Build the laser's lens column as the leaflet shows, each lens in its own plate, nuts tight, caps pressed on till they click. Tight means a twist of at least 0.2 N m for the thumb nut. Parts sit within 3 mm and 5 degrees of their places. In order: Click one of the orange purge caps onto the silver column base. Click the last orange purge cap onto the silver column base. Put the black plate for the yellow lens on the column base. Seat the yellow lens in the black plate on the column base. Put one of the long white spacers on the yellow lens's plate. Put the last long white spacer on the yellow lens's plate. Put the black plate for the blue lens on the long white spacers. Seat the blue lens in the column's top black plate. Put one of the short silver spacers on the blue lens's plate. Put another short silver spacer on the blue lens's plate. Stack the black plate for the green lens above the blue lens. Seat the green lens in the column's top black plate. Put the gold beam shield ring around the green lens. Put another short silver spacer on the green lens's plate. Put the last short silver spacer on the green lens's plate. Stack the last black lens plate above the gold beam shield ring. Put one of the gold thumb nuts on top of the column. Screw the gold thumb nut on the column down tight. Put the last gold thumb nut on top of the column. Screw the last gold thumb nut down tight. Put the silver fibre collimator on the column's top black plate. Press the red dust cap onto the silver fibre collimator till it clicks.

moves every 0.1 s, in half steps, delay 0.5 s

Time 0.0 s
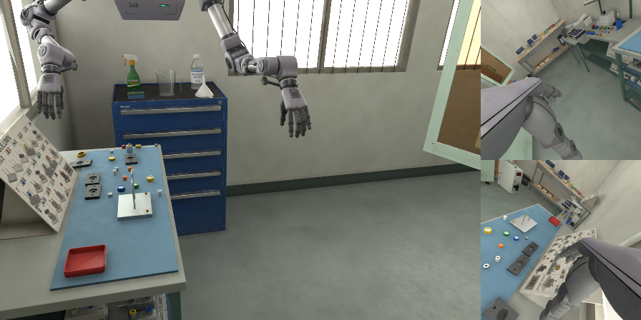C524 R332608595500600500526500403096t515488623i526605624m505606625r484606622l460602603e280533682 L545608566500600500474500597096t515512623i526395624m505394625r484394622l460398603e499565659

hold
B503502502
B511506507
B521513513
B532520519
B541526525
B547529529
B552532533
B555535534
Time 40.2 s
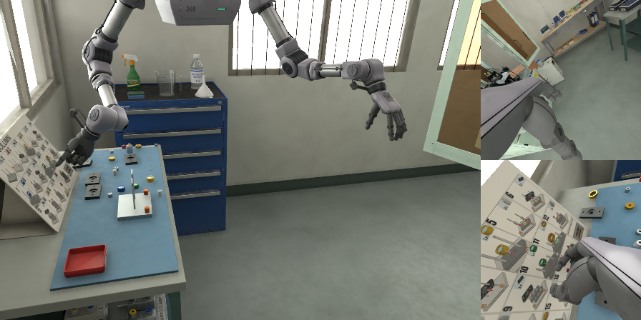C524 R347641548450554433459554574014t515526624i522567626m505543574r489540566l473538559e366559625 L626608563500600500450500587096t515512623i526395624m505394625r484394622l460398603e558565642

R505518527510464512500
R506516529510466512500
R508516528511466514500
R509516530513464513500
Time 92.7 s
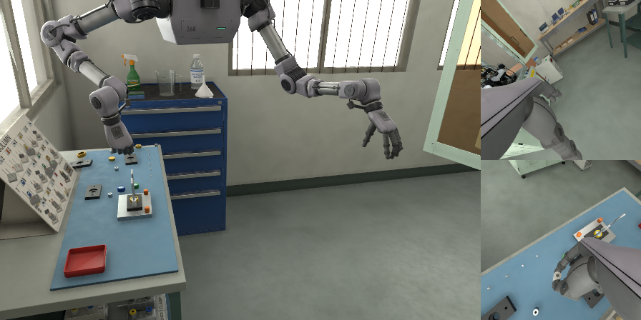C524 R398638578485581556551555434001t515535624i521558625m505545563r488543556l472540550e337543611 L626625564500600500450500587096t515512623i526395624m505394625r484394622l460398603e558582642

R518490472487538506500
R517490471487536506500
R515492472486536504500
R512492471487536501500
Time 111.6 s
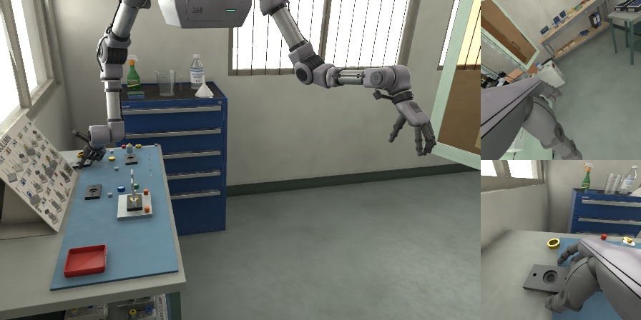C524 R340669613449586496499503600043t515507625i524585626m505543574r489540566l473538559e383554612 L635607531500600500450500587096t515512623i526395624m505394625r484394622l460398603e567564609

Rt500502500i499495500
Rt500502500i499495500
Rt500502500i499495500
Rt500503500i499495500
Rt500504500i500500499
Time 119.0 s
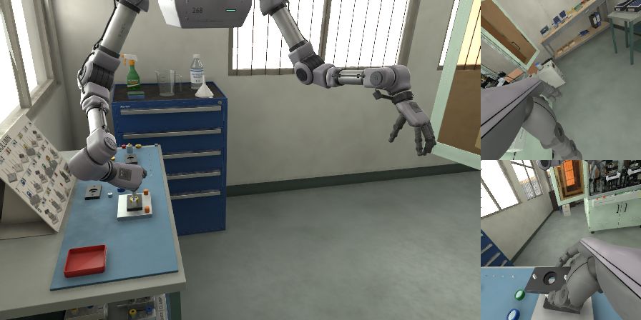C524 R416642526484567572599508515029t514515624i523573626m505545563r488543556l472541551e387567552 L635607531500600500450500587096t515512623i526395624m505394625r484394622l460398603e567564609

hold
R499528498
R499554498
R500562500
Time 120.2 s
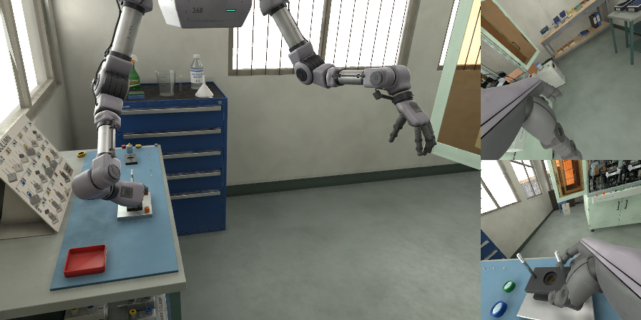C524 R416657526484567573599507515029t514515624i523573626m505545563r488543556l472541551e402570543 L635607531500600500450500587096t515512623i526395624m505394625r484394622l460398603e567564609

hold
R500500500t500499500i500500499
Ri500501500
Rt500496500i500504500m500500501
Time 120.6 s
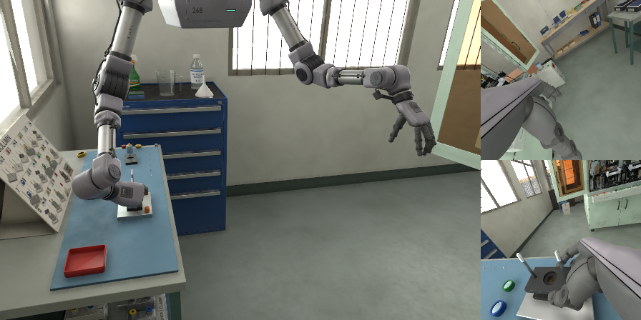C524 R416657526484567572599508515031t514514624i523574626m505545563r488543556l472541551e402570544 L635607531500600500450500587096t515512623i526395624m505394625r484394622l460398603e567564609

Rt501495500i501507500m500499505r500498504l500498504
Rt501498500i500505500m500499506r500499505l500499504
Rm500500506r500499505l500499504
R500482500t501502500m500500506r500499505l500499505
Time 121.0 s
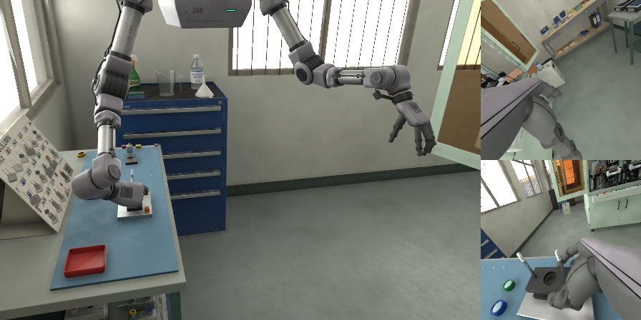C524 R416657526483567572598508515033t514513624i523576626m505545563r488543556l472541551e402570544 L635607531500600500450500587096t515512623i526395624m505394625r484394622l460398603e567564609

R499448498m500500505r500499505
R497416499m500500504r500499504l500499504
R498398501r500499503l500499502
R495402508495496496500
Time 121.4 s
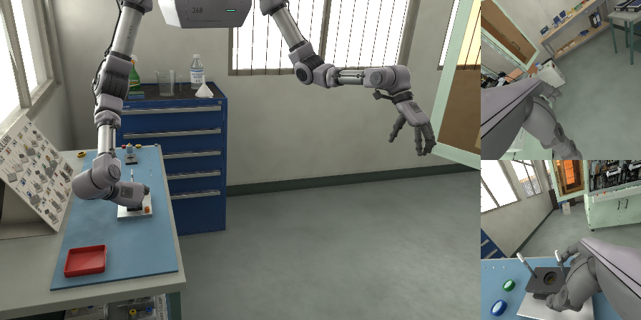C524 R416657526483567572598508516038t514509624i524582626m505544568r488542560l472539555e402570544 L635607531500600500450500587096t515512623i526395624m505394625r484394622l460398603e567564609

R490422518488488489500
R483456534482484483500
R477488550478482481500
R470508557478480481500
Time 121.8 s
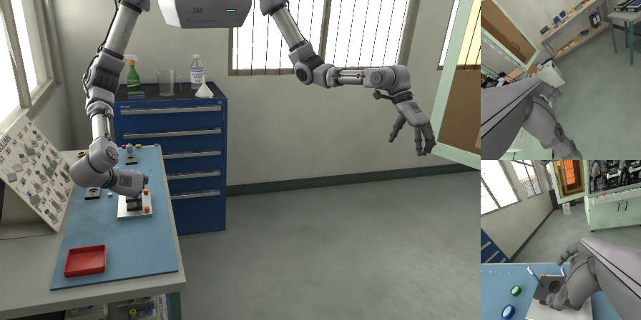C524 R416642526483568572598508516037t515511624i524582626m505544574r489541565l473538559e387567552 L635607531500600500450500587096t515512623i526395624m505394625r484394622l460398603e567564609

R472512550478478481500
R474510542479478482500
R475510539478478483500
R475512539478476483500
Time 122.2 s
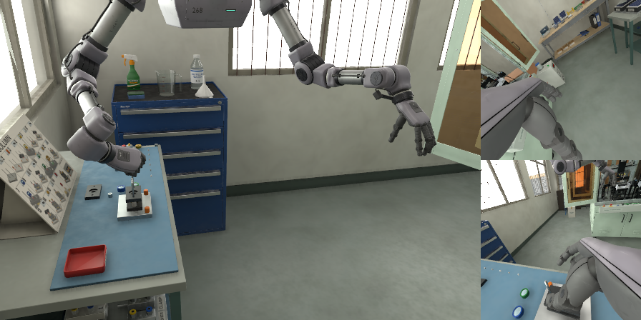C524 R412632534483580558596500528037t515511624i524582626m505544574r489540566l473537560e371557559 L635607531500600500450500587096t515512623i526395624m505394625r484394622l460398603e567564609

R476510541479476485500
R475514539479476485500
R475518539479476485500
R477526538479474485500
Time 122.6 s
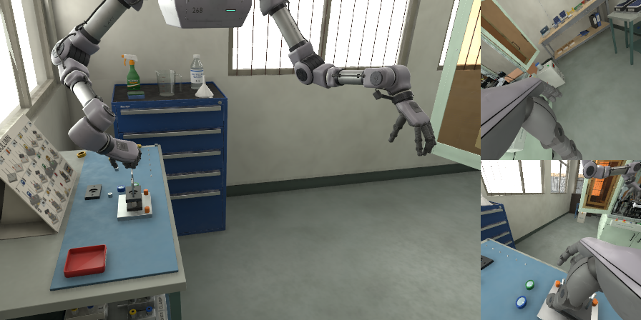C524 R407635542485590542590494544037t515511624i524582626m505544574r489540566l473537560e362550566 L635607531500600500450500587096t515512623i526395624m505394625r484394622l460398603e567564609

R478536540479474485500
R477550538480474487500
R478564537480474487500
R481568533481474488500
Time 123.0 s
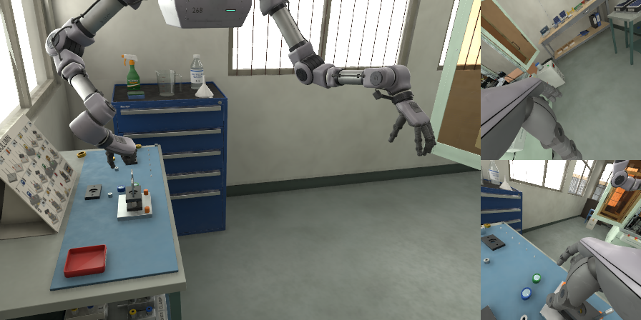C524 R402638550490596525579493561037t515511624i524582626m505544574r489540566l473537560e357544572 L635607531500600500450500587096t515512623i526395624m505394625r484394622l460398603e567564609

R483564529485478491500
R488544519489484493500
R495518508
hold
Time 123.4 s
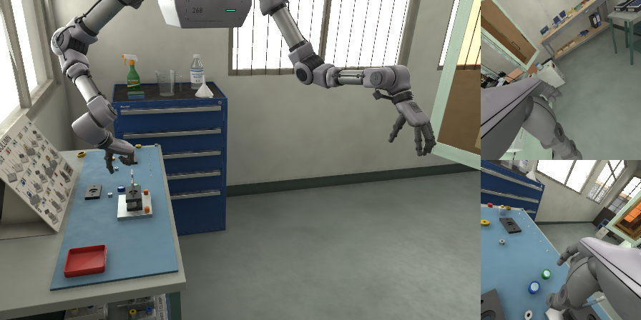C524 R397650557497600509566495575037t515511624i524582626m505544574r489540566l473537560e360546582 L635607531500600500450500587096t515512623i526395624m505394625r484394622l460398603e567564609

hold
R500500500
hold
hold
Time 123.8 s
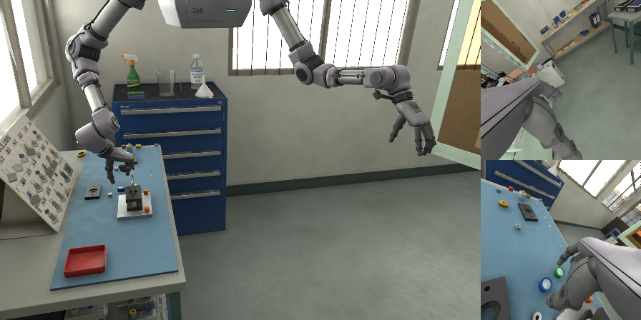C524 R395658560501600502558498582037t515511624i524582626m505544574r489540566l473537560e365551588 L635607531500600500450500587096t515512623i526395624m505394625r484394622l460398603e567564609

R500512500i500498500
R500524500t500504500i500495500
R501532502
R500532500i500495500
R500532500t500503500
R500528500t500503500
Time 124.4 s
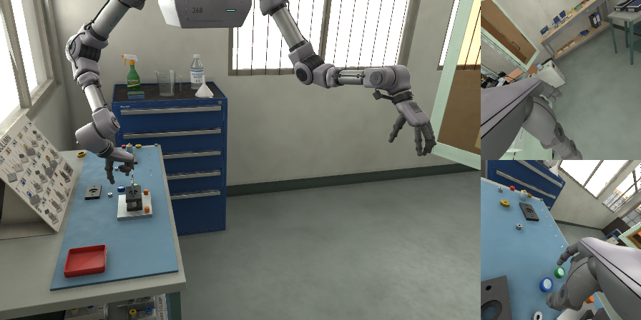C524 R395658560501600502558498581037t515511624i524582626m505544574r489540566l473537560e366552588 L635607531500600500450500587096t515512623i526395624m505394625r484394622l460398603e567564609

R500518500i500496500
Rt500509499i499490498m500500498r500500498l500500498
Rt500501500i500501500m500500501r500500499l500500499
Ri500503500r500500501l500500501
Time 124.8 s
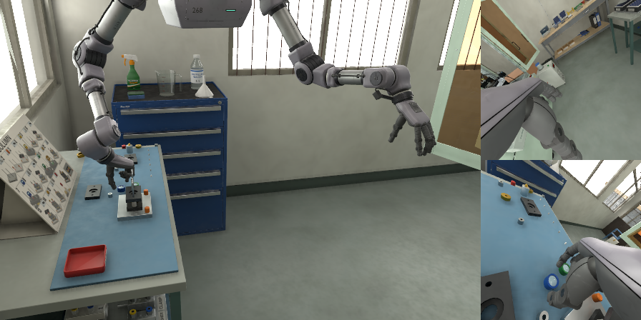C524 R395665560501600502558498581030t515515625i523576626m505544574r489540566l473537560e371557588 L635607531500600500450500587096t515512623i526395624m505394625r484394622l460398603e567564609

Rt500499500i500501501r500500501l500500501
Rt500504500i500496500
Rt500505500
Rt500505500i500495500
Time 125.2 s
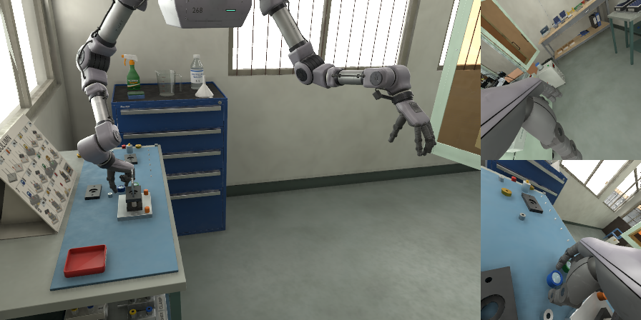C524 R395667560501600502558498581021t515521624i522569625m505544573r489540565l473537558e373558587 L635607531500600500450500587096t515512623i526395624m505394625r484394622l460398603e567564609

Rt500504500i500495500
Rt500504500i500495500
Rt500504500i500495500
Rt499500500i500499500
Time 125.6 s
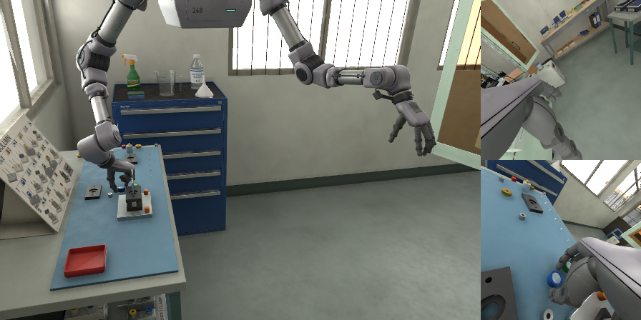C524 R395667560501600502558498581019t515523624i522569626m505544575r489540566l473537560e373558587 L635607531500600500450500587096t515512623i526395624m505394625r484394622l460398603e567564609

Rt500505499i499494498m500500499r500500499l500500499
Rt501511497i499489496m500500497r500500497l500500497
Rt502515496i499486495
Rm500500497r500500497
Ri499487496m500500497r500500497l500500498
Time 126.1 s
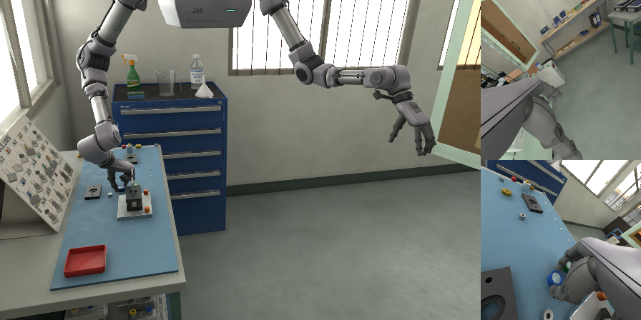C524 R395667560501600502558498581014t515526625i522565626m505544575r489540566l473537560e373558587 L635607531500600500450500587096t515512623i526395624m505394625r484394622l460398603e567564609

Rm500500497l500500498
Rm500500497r500500497l500500498
R500498500i499486496m500500497r500500497l500500498
R500488500
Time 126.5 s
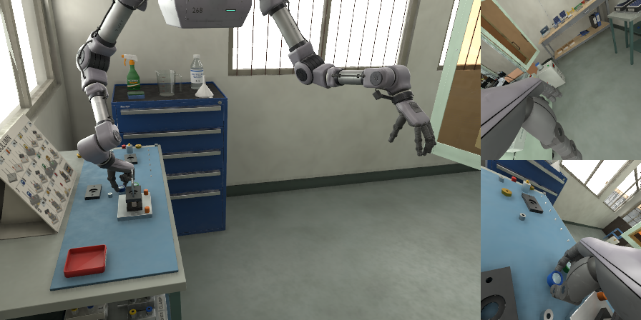C524 R395667560501600502558498581012t514527624i522564625m505544572r489540563l473537557e373558587 L635607531500600500450500587096t515512623i526395624m505394625r484394622l460398603e567564609

R501472497m500500497r500501497l500501498
R505442490501502502500
R512414478502502503500i499486495m500500497l500501498
R523402465503504505500r500501499
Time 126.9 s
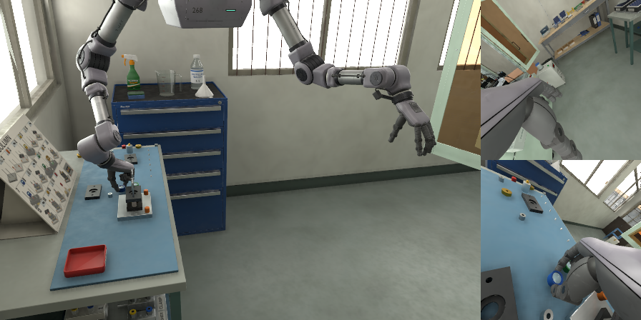C524 R395667560501600502558498581012t514527624i522564625m505544568r489540560l473537555e373558587 L635607531500600500450500587096t515512623i526395624m505394625r484394622l460398603e567564609

R532402454505504504500
R538406448505504504500m500501499r500502499l500501499
R539410442505504504500
R546426431506504506500
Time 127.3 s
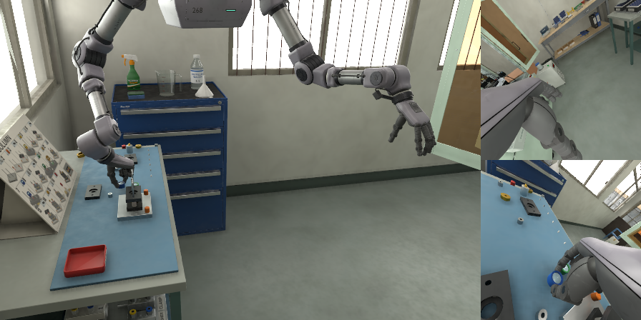C524 R396656558499600503559498581012t514527624i522564626m505544565r488541557l473538552e365551587 L635607531500600500450500587096t515512623i526395624m505394625r484394622l460398603e567564609

R554450421506506506500
R556490420507508507500
R546530431507508507500t504514497l500501500
R529568460
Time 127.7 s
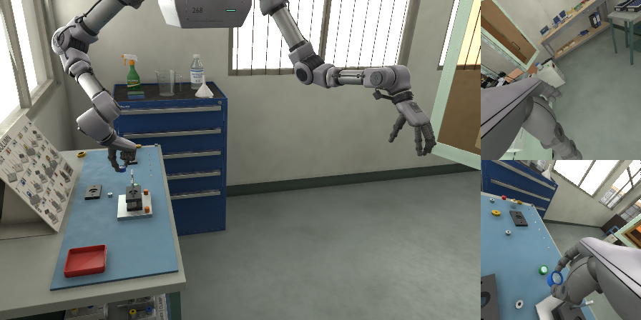C524 R403638549496600505561499579012t514527624i522563625m505545563r488543556l472539551e355541575 L635607531500600500450500587096t515512623i526395624m505394625r484394622l460398603e567564609

R512586485
R501584502
R501570502499500503500
R500540500
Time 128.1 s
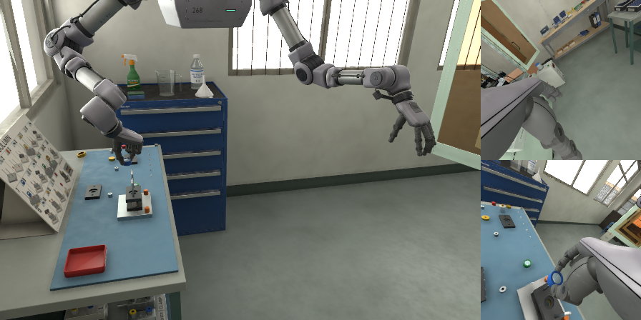C524 R414632532491599510565498576013t514527624i522563625m505545563r488543556l472540551e366554568 L635607531500600500450500587096t515512623i526395624m505394625r484394622l460398603e567564609

hold
hold
hold
hold
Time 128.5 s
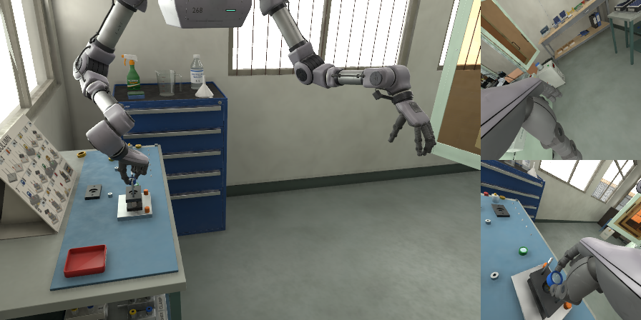C524 R415647530490599512565498576013t515526624i522563625m505545563r488543556l472540551e381566570 L635607531500600500450500587096t515512623i526395624m505394625r484394622l460398603e567564609

hold
R500504500499500498500
R500506500
R500508500499500498500
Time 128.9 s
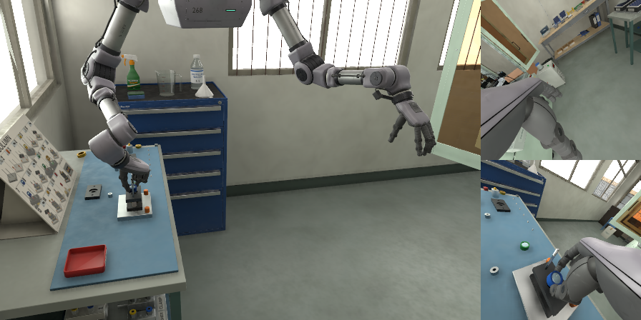C524 R415651530489599511565498576013t515526624i522563625m505545563r488543556l472540551e383567570 L635607531500600500450500587096t515512623i526395624m505394625r484394622l460398603e567564609

R502508499
hold
R502502499
R502502499
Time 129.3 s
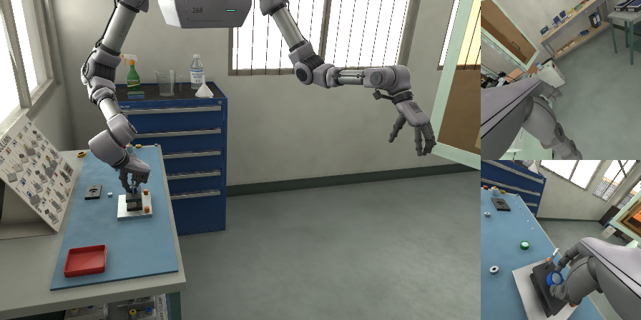C524 R415651530490599511565498576013t515526624i522563625m505545563r488543556l472540551e383567570 L635607531500600500450500587096t515512623i526395624m505394625r484394622l460398603e567564609

R503502498
hold
R500502500
Rt501515496i499487496
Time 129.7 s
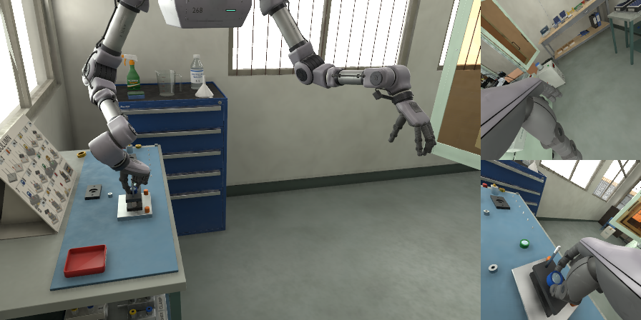C524 R416652530490599510565498576013t515526624i522563625m505545563r488543556l472540551e384567570 L635607531500600500450500587096t515512623i526395624m505394625r484394622l460398603e567564609

hold
hold
Rt501507499i499493498
Rt501500500i500499500
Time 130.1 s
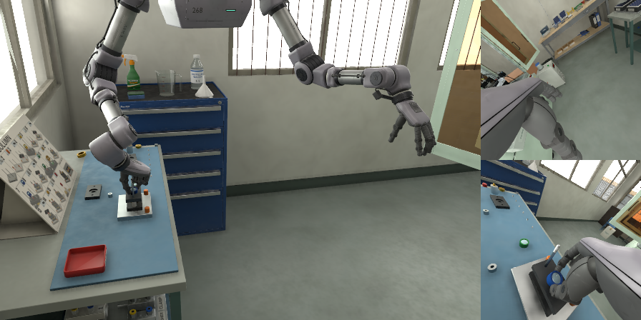C524 R416653530490599510565498576013t516526624i522563625m505545563r488543556l472540551e384568570 L635607531500600500450500587096t515512623i526395624m505394625r484394622l460398603e567564609

Rt501499500i500500499
Rt501499500i500501500
Rt501499500
Ri500501500
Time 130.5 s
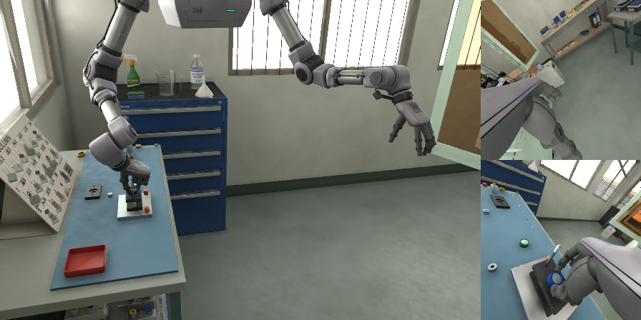C524 R416653530490599510565498576013t514526624i522564626m505545563r488543556l472540551e384568570 L635607531500600500450500587096t515512623i526395624m505394625r484394622l460398603e567564609

Rt500496500i500504500
hold
Rt500498500m500499503r500499502l500499502
Ri500502500m500499507r500499505l500499504
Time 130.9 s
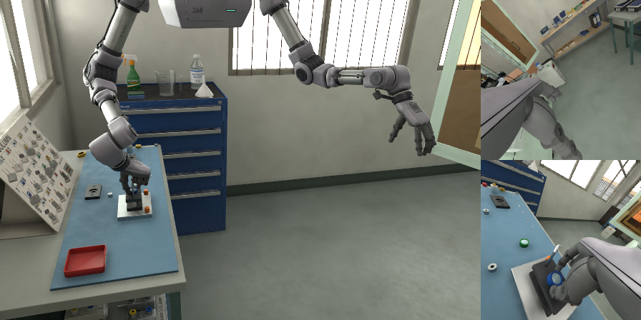C524 R416653530490599510565498576016t515524625i522565626m505545563r488543556l472540551e384568570 L635607531500600500450500587096t515512623i526395624m505394625r484394622l460398603e567564609

Rt500501500m500498507r500499505l500499504
Rm500499507r500499505l500499505
Rm500500505r500499505l500499504
Rr500499504l500499504
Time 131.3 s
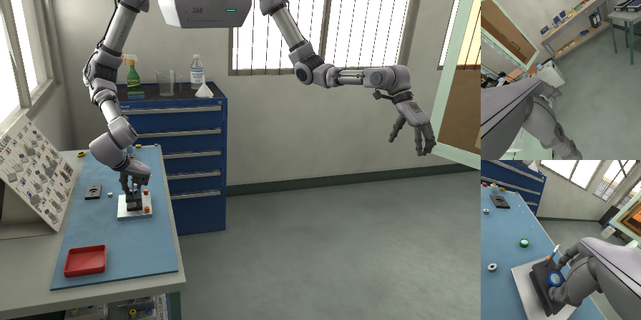C524 R416653530490599510565498576021t515521624i522569626m505545563r488543556l472540551e384568570 L635607531500600500450500587096t515512623i526395624m505394625r484394622l460398603e567564609

Rr500499504
Rr500499502
Rl500499501
R500484500
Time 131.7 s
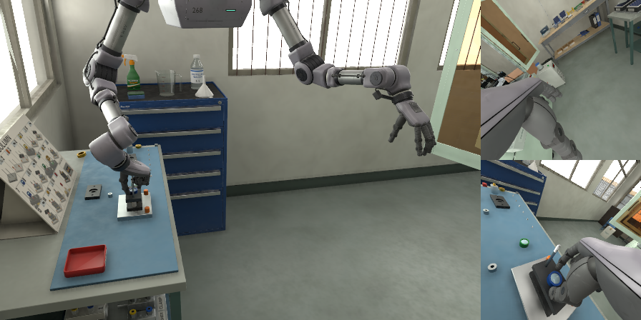C524 R416653530490599510565498576020t515522624i523570626m505543572r489541562l473539557e384568570 L635607531500600500450500587096t515512623i526395624m505394625r484394622l460398603e567564609

R500458500
R497432499
R497418499
R487424506503506501500
R467444516503516505500
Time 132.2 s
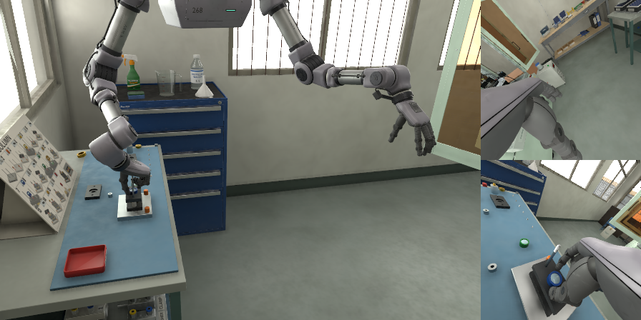C524 R416653530490599510565498576020t515522624i523570626m505544574r489540566l473538560e383567570 L635607531500600500450500587096t515512623i526395624m505394625r484394622l460398603e567564609

R447476528505524508500
R431510536505526508500
R426540539505524508500
R429556537504520507500
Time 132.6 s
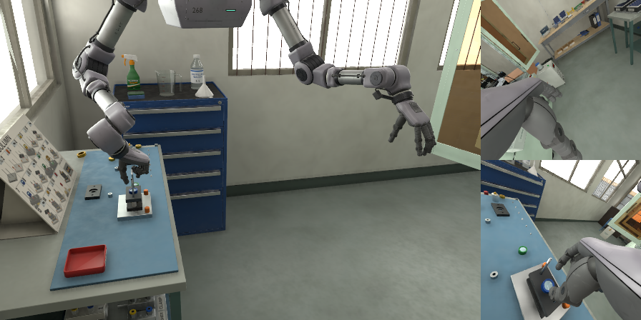C524 R416638530490599510565499576020t515522624i523570626m505544574r489540566l473537560e370558569 L635607531500600500450500587096t515512623i526395624m505394625r484394622l460398603e567564609

R440568533503518505500
R449578525503514505500
R462578519502510503500
R474570514502508503500
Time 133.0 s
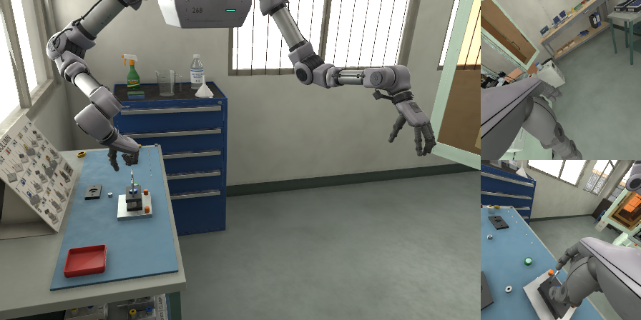C524 R404635536486598515577501564020t515522624i523570626m505544574r489540566l473537560e357544568 L635607531500600500450500587096t515512623i526395624m505394625r484394622l460398603e567564609

R485544510
R493518504
R498504501498500501500
hold
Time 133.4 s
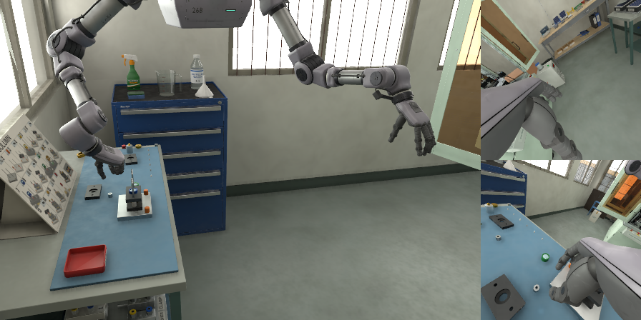C524 R391651543485597520584502554020t515522624i523570626m505544574r489540566l473537560e362550573 L635607531500600500450500587096t515512623i526395624m505394625r484394622l460398603e567564609

R500500500
hold
hold
hold
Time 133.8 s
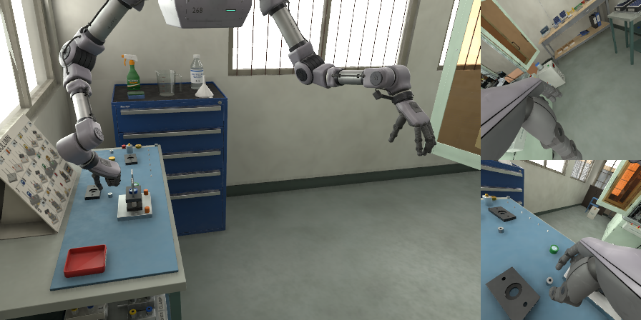C524 R388659545484597521586503552020t515522624i523570626m505544574r489540566l473537560e366554573 L635607531500600500450500587096t515512623i526395624m505394625r484394622l460398603e567564609

R503522508t500502500i500498500
R504542514t500507499i499493499m500500499r500500499l500500499
R507548515t500502500i500498500m500500501r500500501
R503542508r500500501
R500526504i500503500m500500501
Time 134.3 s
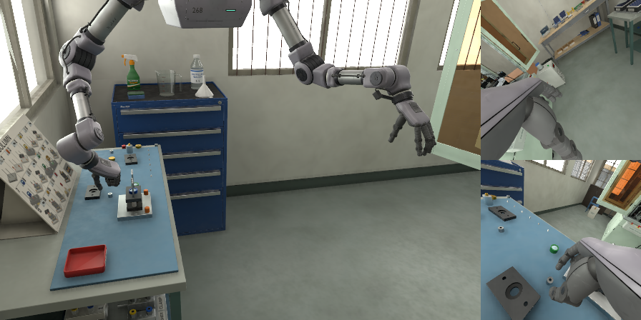C524 R388659545484597520585503552020t515522624i523570626m505544574r489540566l473537560e366554573 L635607531500600500450500587096t515512623i526395624m505394625r484394622l460398603e567564609

Rl500500501
Ri500501500r500500499
hold
Rt500502500i500499500
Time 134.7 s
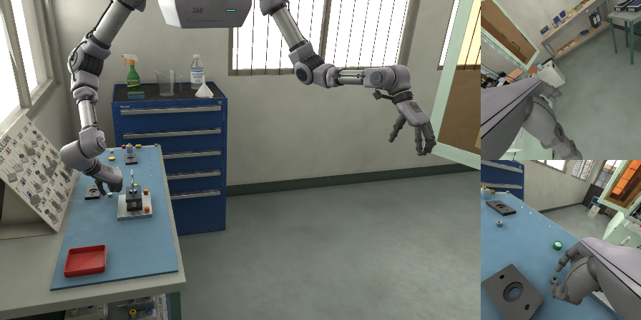C524 R389668547484597521586503552015t515525624i522567626m505543574r489540567l473537559e373560574 L635607531500600500450500587096t515512623i526395624m505394625r484394622l460398603e567564609

Rt500505500i500496500
Rt500505500i500496500
Rt500505500i500496500
Rt500504500i500495500
Rt500504500
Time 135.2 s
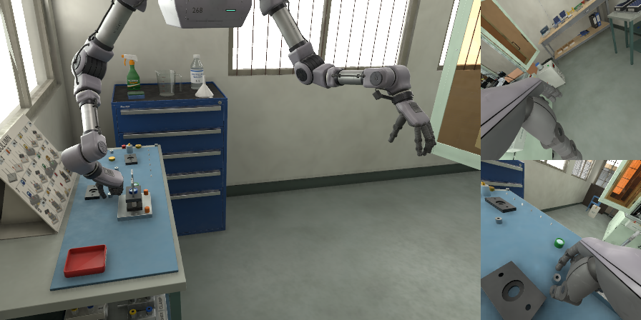C524 R389669547484597520586503552016t515525624i522568625m505543574r489540566l473537560e374561574 L635607531500600500450500587096t515512623i526395624m505394625r484394622l460398603e567564609

Rt500504500i500495500
Rt500505500i500495500
Rt500505500i500495500
Rt500503499i500497499
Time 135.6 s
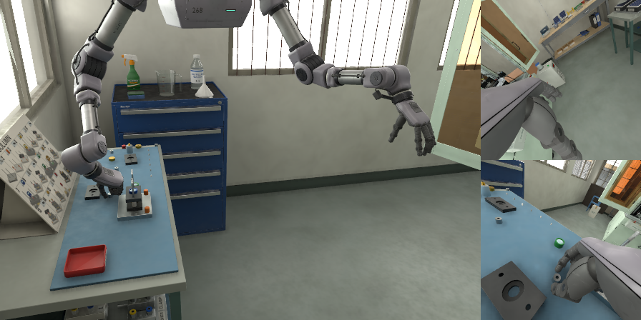C524 R389669547484597520586503552008t515531624i522564625m505543574r489540566l473537560e374561574 L635607531500600500450500587096t515512623i526395624m505394625r484394622l460398603e567564609

Rt501508497i500493497m500500498r500500499l500501498
Rt501513495i499488494m500500497r500500497l500500497
Rt502514495i499486495m500500497
Rm500500497r500500497l500500498
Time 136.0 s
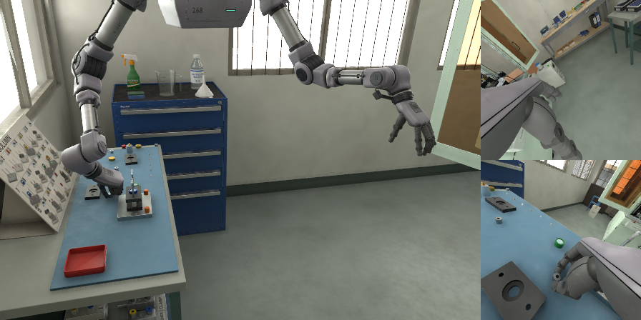C524 R389669547484597520586503552003t515534625i522560626m505543574r489540566l473537560e374561574 L635607531500600500450500587096t515512623i526395624m505394625r484394622l460398603e567564609

Ri499487495m500500497r500500497l500500498
Rm500500497l500500498
Rt503510497i499488496m500500497r500500497l500500498
R500498500t503505499i500495498m500500497r500501497l500500498
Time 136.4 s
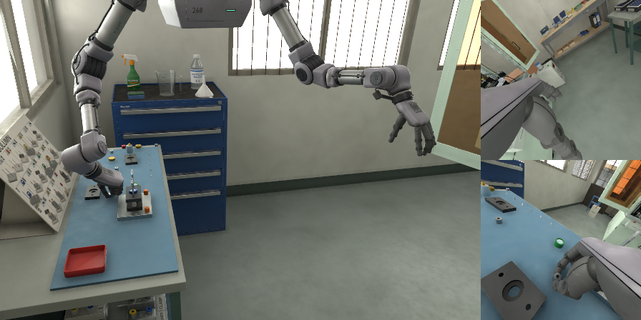C524 R389669547484597520586503552000t514536624i521558625m505544572r489540563l473537557e374561574 L635607531500600500450500587096t515512623i526395624m505394625r484394622l460398603e567564609

R500488500m500500497l500501498
R501472497500502500500
R505442485501506497500m500501498r500501499
R514414473501508494500
